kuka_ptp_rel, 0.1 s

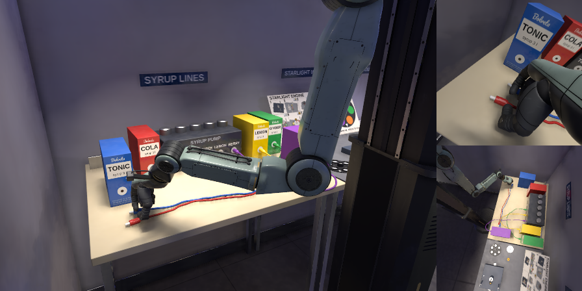R joints 23 1 97 -20 -65 55, 549 -240 883, 22 8 -97, 34 -94 -1, 14, tips 23 33 129, 23 79 130, 8 52 89, -13 48 79. Torso joints 780. Base. Camera 454 521 1364, -19 -92 -33, -98 21 -1

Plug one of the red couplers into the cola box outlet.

PTP_REL {A1 0.74, A2 -0.36, A3 0.32, A4 1.18, A5 0.55, A6 -1.06}
GRIP(13.6)
